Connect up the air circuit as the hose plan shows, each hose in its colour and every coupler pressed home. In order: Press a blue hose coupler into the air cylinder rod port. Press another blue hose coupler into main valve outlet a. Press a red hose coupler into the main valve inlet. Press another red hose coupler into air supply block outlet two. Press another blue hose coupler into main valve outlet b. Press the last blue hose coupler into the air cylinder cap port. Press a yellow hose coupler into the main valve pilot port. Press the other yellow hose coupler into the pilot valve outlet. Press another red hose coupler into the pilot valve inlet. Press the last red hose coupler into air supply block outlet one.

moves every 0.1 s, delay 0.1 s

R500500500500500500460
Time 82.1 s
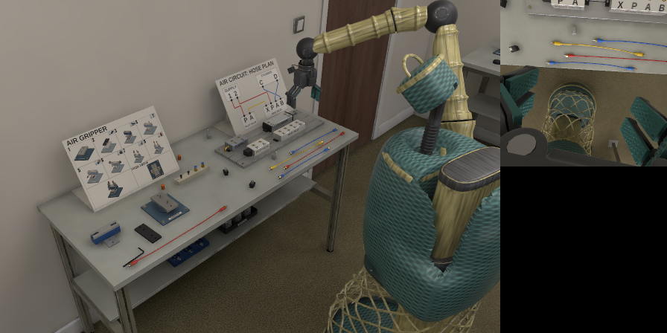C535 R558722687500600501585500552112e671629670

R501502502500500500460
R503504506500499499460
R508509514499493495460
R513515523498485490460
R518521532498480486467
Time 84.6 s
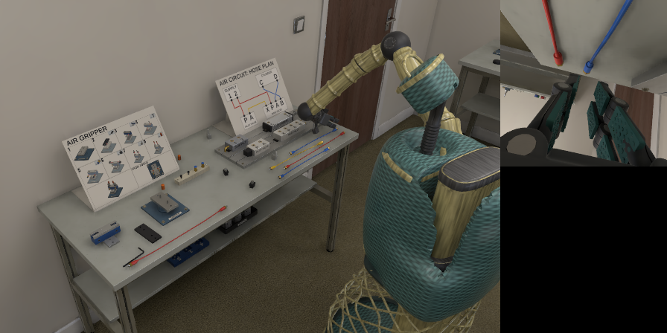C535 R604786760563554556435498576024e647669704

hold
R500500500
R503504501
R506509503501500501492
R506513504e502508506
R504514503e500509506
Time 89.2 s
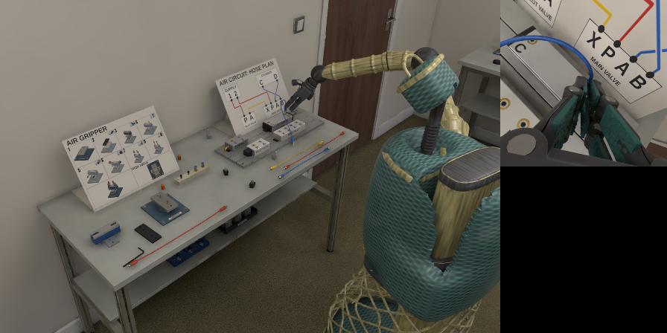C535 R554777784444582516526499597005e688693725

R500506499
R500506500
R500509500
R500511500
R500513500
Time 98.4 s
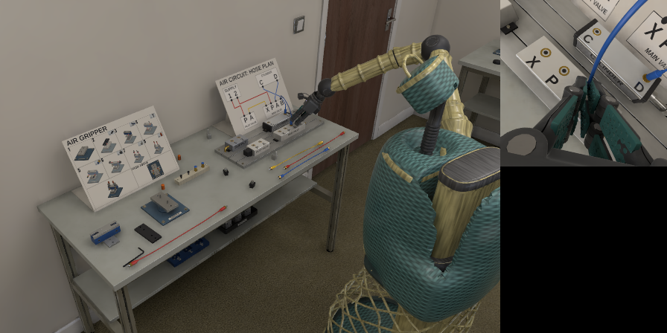C535 R559780755444581516526500596010e693677717

hold
R502497499
R506491498
R511483495498502500500
R515476492495505499500e521492494
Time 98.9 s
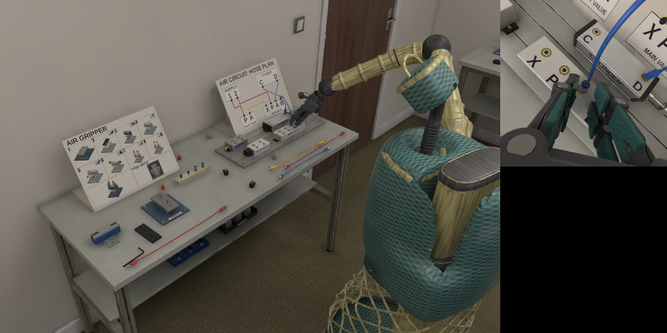C535 R560778755444581516526500596024e694676717

R513477487489509497500
R506482482482515495500
R499487476477519494500
R495489472476520494500
R495491469476520494500
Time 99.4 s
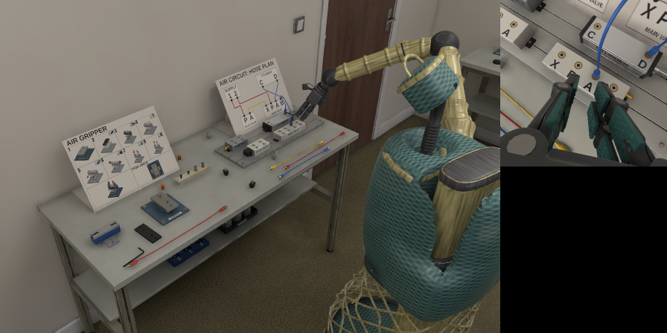C535 R565768747451587506547520586024e699671714

R493493468475519494500e489498500
R492495467475519494500e489501502
R491497466476520494500e489501501
R491498464476520494500
R491500464476519494500
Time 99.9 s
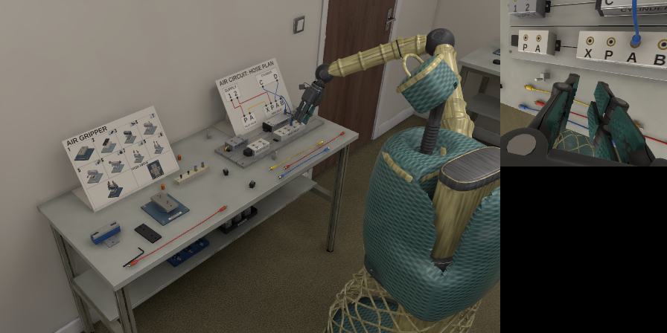C535 R562765730459590484576544548024e693668712

R491502465476519494500
R491505465475520495500
R491507464475520495500
R491510465476520494500
R490513466476519494500
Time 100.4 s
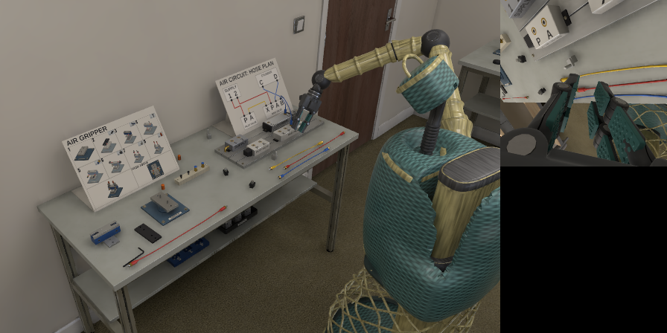C535 R557766711458581460589545496024e689670714

R490517467476519495500e499522513
R491521470476520495500e501526515
R493525471476520495500e500529515
R492528474477519495500e500532516
R493530478479518495500e501536517
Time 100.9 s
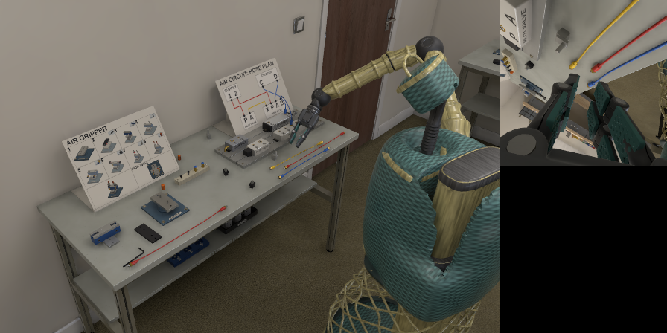C535 R553776695448566445583523449024e687680719

R494526485484514496500e501532514
R496519491490509498500e500523509
R497511495495504500500
R499505497498501500500
hold
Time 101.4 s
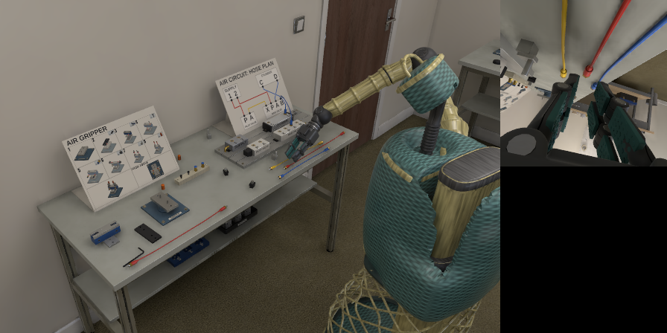C535 R550787687440555442571503429024e686693725

hold
hold
R496503498
R494507497499501500490
R494510496
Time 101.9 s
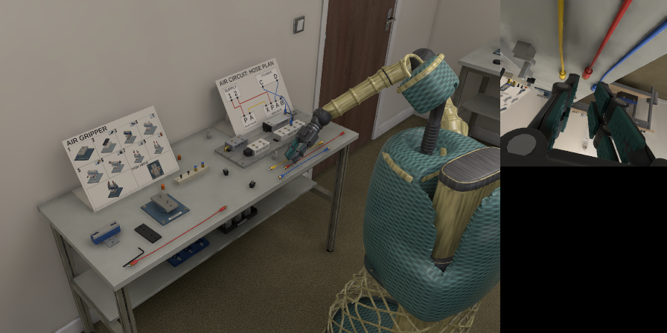C535 R549789687440555442571502429024e686694725

R495510497500500500500
R497509498
R498507499
R500504500
R500501500500500500481
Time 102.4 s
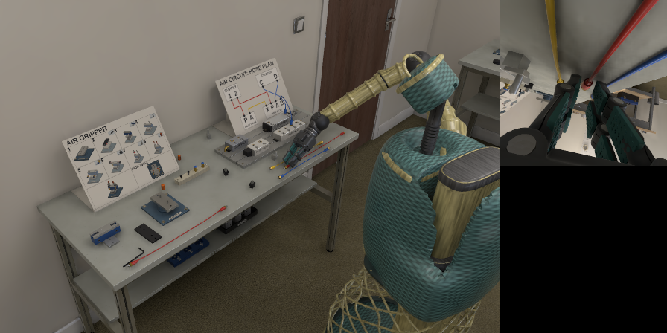C535 R547794686440554442570502429014e683698726

R500500500
hold
hold
R501499500
R504495503500501500500
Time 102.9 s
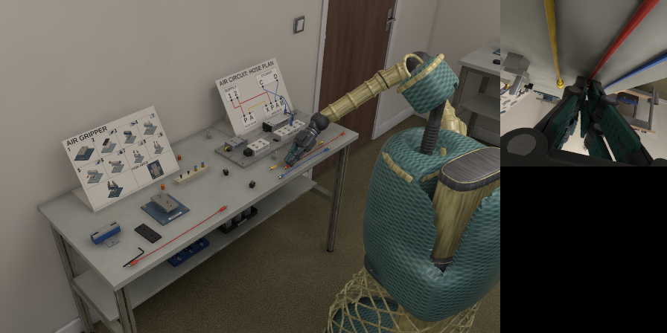C535 R547794686440554442570502429005e683698727

R510488506501502499500
R521475508504503496500e527476492
R531462505507504493500e538464485
R537454500509503490500e538452477
R539453494510502487500e533445470
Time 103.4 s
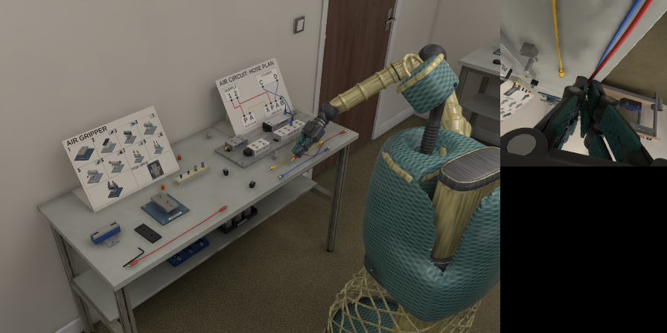C535 R558781689440562449566503425005e694689723

R539453490511502486500e530443465
R540453489512502485500e530448463
R543454493513501483500e530458465
R544456498515500481500e530470470
R543460508517498480500e522472471
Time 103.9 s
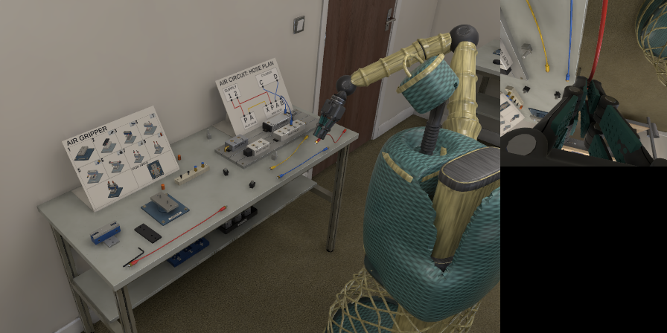C535 R580756685457585468564503423005e713662706

R540466518520495481500e510466466
R532471530522491482500e498465468
R524475539522487483500e489471475
R510476549518484487500e485482487
R496476556515483492500e483494499
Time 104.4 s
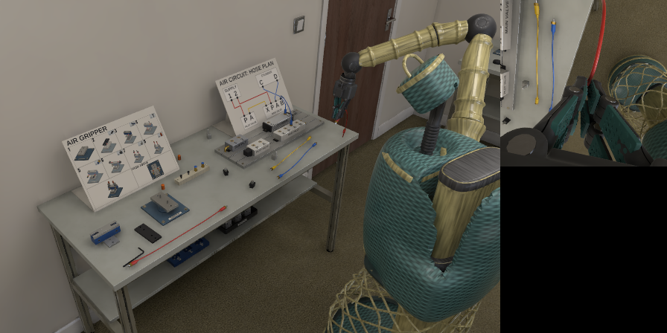C535 R598740700487599499576509436005e719647691

R481476556512482496500e477500507
R468476552510482498500e470502510
R458477548510483499500
R453478545510483499500
R450481542510482500500
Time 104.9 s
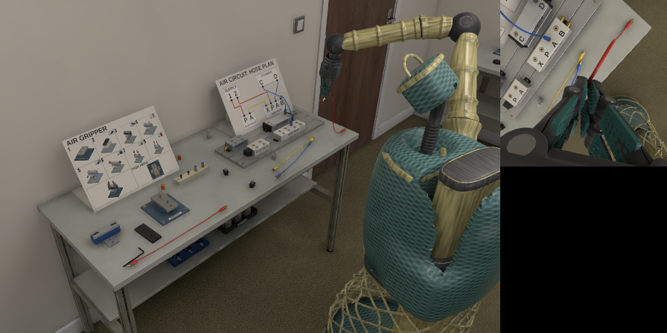C535 R583727727491598514593514465005e706647694

R448485540510481500500
R450494534511479500500e459509509
R454504527513476500500e467512511
R467518515514475500500e482512510
R481532503514474500500e496511509
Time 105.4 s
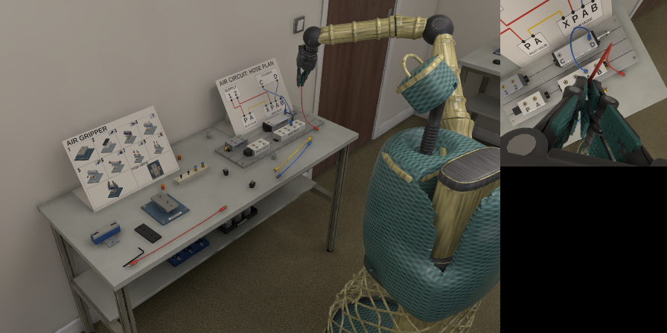C535 R558723745484594528599515506005e683650698

R494545493513475500500e507510510
R502553487512475500500e512510510
R502558488512475500500e508513511
R498560493512476500500e501517513
R491558502511478500500e492520516
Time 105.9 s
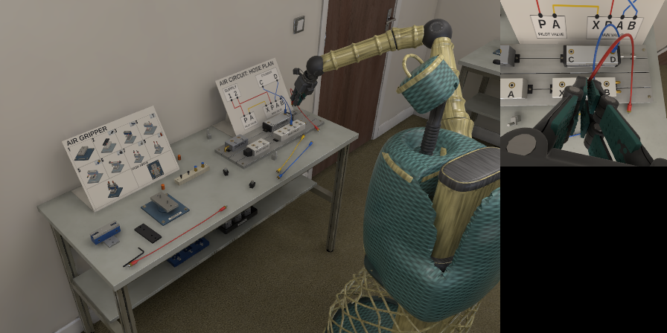C535 R556749742468586539585508552005e684656703

R486556509509482500500e483523517
R487544509506488500500e483520513
R492529505e488514508
R497513501e494507504
hold
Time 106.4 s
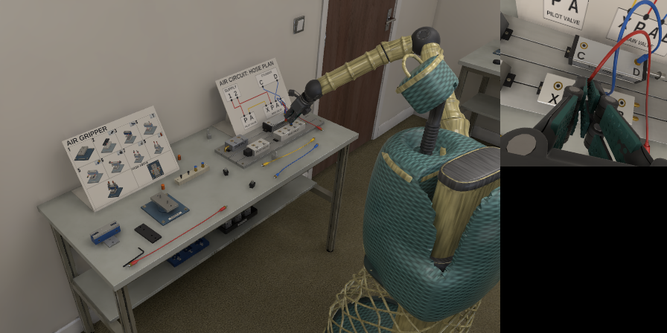C535 R550772745459582541572501570005e678666710

R500502499
hold
hold
hold
hold
